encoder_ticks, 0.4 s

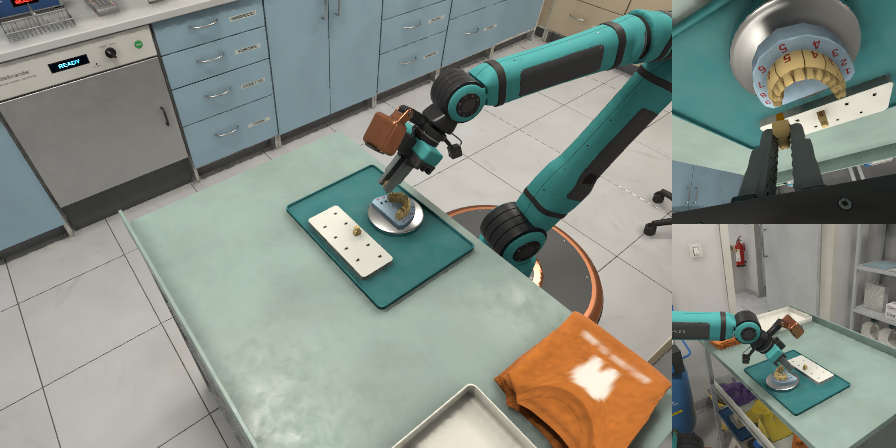R joints 27 -33 133 6 42 -9, 426 -171 90, 58 -22 -79, 36 93 0, 13. Camera 1004 286 732, -47 -50 -72, -72 69 -1
2359,1676,3556,2118,2530,1940,13

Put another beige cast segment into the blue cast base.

2364,1678,3569,2136,2516,1921,0
